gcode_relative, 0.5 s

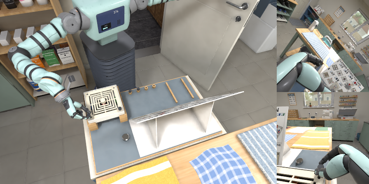R 569 -390 995, 35 61 -71, 87 -49 0, 3, tips 13 30 105, 13 53 105, 6 38 53. L 467 415 1278, 31 -95 -10, -86 -32 40, 81, tips 13 10 103, 18 -89 104, 3 -89 105. Base. Camera 984 -410 1630, -49 34 -80, 58 82 -1

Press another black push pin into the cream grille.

T1 G91 G1 X-2.3 Y4.3 Z-2.0 A-0.3 B-1.9 C0.0 S0.5
